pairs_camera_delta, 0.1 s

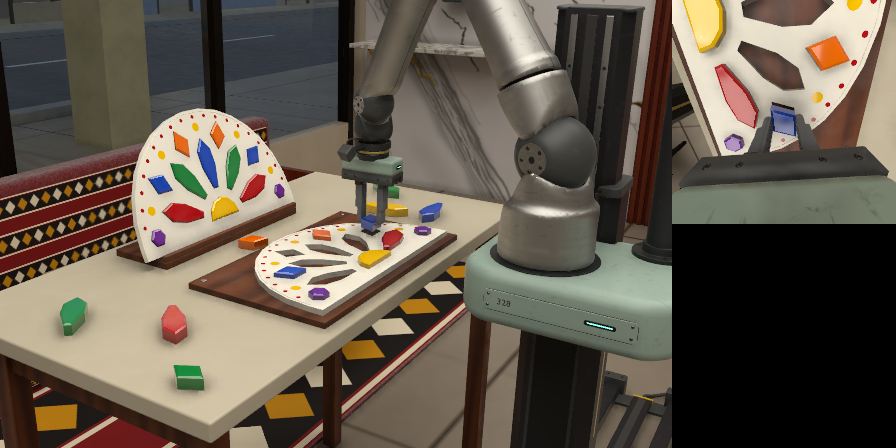R 69 -16 1524, -1 95 32, -86 -17 49, 32. Base. Camera 527, 1 -95 -32

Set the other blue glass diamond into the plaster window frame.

position x=+0 y=+1 z=+0 rotation rx=+0.0 ry=+0.1 rz=+0.0 grip=-8 | base forward=+0 left=+0 turn_left=+0.0
